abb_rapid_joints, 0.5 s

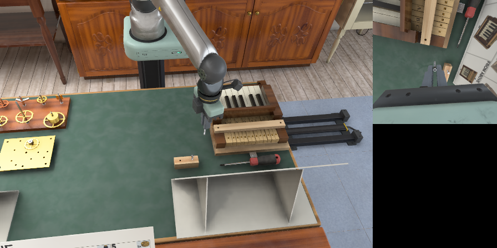R joints 4 45 31 83 -25 60 -74, 616 162 136, 0 0 -100, 96 28 0, 8. Torso joints 494. Base. Camera 1243 6 891, -64 9 -76, 12 99 2
MoveAbsJ [4.0,44.8,31.2,82.6,-25.3,59.7,-73.7], vmax, fine, tool0;
g_MoveTo 8.1;
Set_torso [494.3];
Set_base [0.0,0.0,0.0];

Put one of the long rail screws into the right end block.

MoveAbsJ [1.2,44.1,35.1,87.8,-28.3,57.3,-74.6], vmax, fine, tool0;
g_MoveTo 0.1;
